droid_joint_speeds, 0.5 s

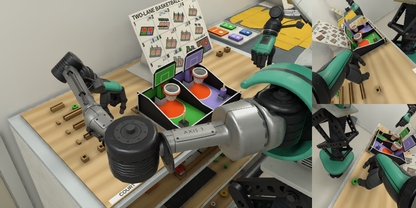R joints 56 91 -61 108 126 -81 -79, 326 -344 70, -19 -1 -98, -5 100 0, 24, tips 15 20 124, 15 74 125, 6 44 75, -10 41 66, -21 39 60. L joints 91 67 -84 82 125 -86 -71, 469 314 130, -14 0 -99, -4 100 0, 14, tips 15 -27 124, 15 -68 125, 7 -44 74, -10 -41 66, -21 -39 59. Torso joints 257. Base. Camera -109 700 707, 57 -54 -62, -69 -72 0

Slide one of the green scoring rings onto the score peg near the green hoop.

[-0.10, -0.01, -0.08, -0.14, -0.02, 0.07, -0.18, 0.75, 0.000, 0.000, 0.000, 0.000, 0.000, 0.000, 0.000, 0.000, 0.000, 0.000, 0.000, 0.000, 0.000, 0.000, 0.000, 0.00, 0.00, 0.00, 0.01, 0.00, 0.00, 0.00, 0.86, 0.000, 0.000, 0.000, 0.000, 0.000, 0.000, 0.000, 0.000, 0.000, 0.000, 0.000, 0.000, 0.000, 0.000, 0.000, 0.000, 0.000, 0.000, 0.000]
